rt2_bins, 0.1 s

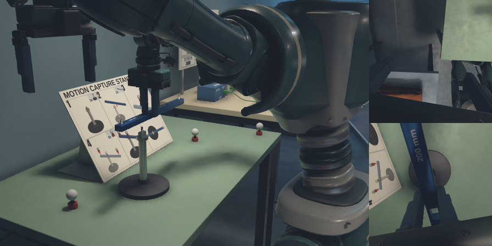R 445 40 225, 0 0 -100, -98 -18 0, 21. L 296 414 388, 0 0 -100, 0 -100 0, 110. Base. Camera -262 786 507, 59 -75 -29, -79 -62 0

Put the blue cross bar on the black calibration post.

0 130 128 125 128 128 128 228 128 128 128 128 128 128 0 128 128 128
